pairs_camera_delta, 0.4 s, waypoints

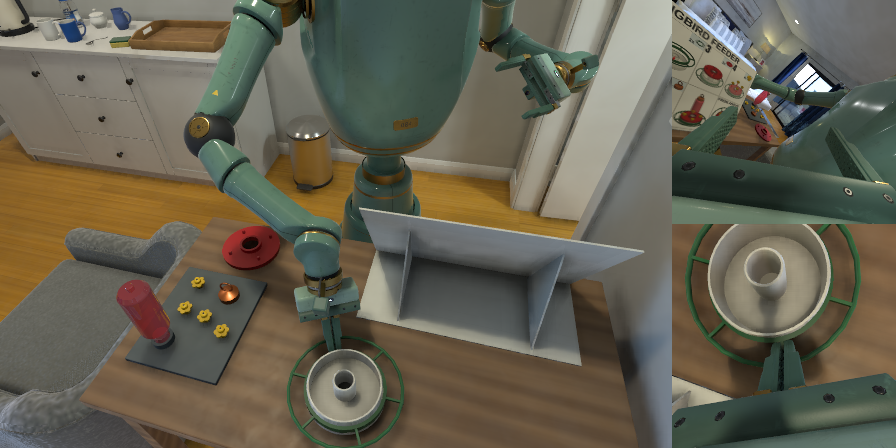R -4 226 766, 13 93 33, -97 18 -14, 3. L 385 -287 865, -86 33 -39, -41 -90 15, 110. Base. Camera 715, -6 -72 -69

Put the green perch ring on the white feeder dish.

R: position x=-1 y=+1 z=+1 rotation rx=-0.2 ry=-0.3 rz=+0.3 grip=+15 | L: position x=+0 y=+0 z=+0 | base forward=+0 left=+0 turn_left=+0.0
